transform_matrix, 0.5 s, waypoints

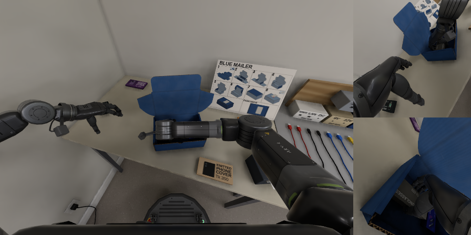R 451 40 829, 3 -20 -98, 98 18 0, 55, tips 16 11 124, 21 81 126, 4 81 125, -12 80 122, -27 77 109. L 419 301 973, 15 -15 -98, -69 69 -21, 96, tips 15 13 123, 21 -104 125, 4 -106 125, -13 -106 121, -28 -105 102. Base. Head 0 49. Camera 80 3 1409, 64 0 -76, 0 -100 0
right matrix: -0.178 0.983 0.034 0.451 0.962 0.181 -0.205 0.040 -0.208 -0.003 -0.978 0.829; gripper: 0.055; thumb: 0.016 0.011 0.124; index: 0.021 0.081 0.126; middle: 0.004 0.081 0.125; ring: -0.012 0.080 0.122; little: -0.027 0.077 0.109
left matrix: -0.704 -0.695 0.147 0.419 -0.710 0.688 -0.149 0.301 0.002 -0.209 -0.978 0.973; gripper: 0.096; thumb: 0.015 0.013 0.123; index: 0.021 -0.104 0.125; middle: 0.004 -0.106 0.125; ring: -0.013 -0.106 0.121; little: -0.028 -0.105 0.102
base: 0.000 0.000 0.000
head: -0.002 0.849

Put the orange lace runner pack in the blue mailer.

right matrix: -0.178 0.983 0.035 0.451 0.962 0.182 -0.204 0.040 -0.207 -0.003 -0.978 0.829; gripper: 0.079; thumb: 0.015 0.000 0.124; index: 0.021 0.093 0.126; middle: 0.004 0.093 0.125; ring: -0.012 0.094 0.122; little: -0.027 0.094 0.107
left matrix: -0.704 -0.694 0.148 0.419 -0.710 0.689 -0.148 0.301 0.001 -0.209 -0.978 0.973; index: 0.021 -0.106 0.125
head: 0.000 0.848
